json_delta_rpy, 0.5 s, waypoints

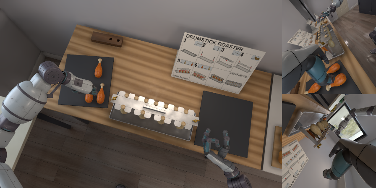R 609 -301 229, 95 18 25, -19 98 0, 36, tips 22 19 153, 22 97 155, 9 55 92. L 644 372 142, 4 1 -100, -16 99 0, 31, tips 21 -22 153, 22 -93 155, 9 -54 93. Base. Camera 418 12 1216, 27 8 -96, 28 -96 0

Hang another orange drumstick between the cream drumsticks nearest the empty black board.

{"right": {"position": {"x": 0.3, "y": -0.2, "z": -0.3}, "thumb": {"thumb_x": 0.0, "thumb_y": 0.1, "thumb_z": 0.0}, "index": {"index_x": 0.0, "index_y": 0.2, "index_z": 0.0}, "middle": {"middle_x": 0.0, "middle_y": 0.0, "middle_z": 0.1}}, "left": {"position": {"x": 3.8, "y": 24.1, "z": -59.6}, "rotation": {"roll": 0.0, "pitch": 2.5, "yaw": 2.0}, "thumb": {"thumb_x": 0.1, "thumb_y": 0.3, "thumb_z": 0.0}, "index": {"index_x": -0.5, "index_y": 0.4, "index_z": 0.0}, "middle": {"middle_x": 0.0, "middle_y": 0.2, "middle_z": -0.7}}}
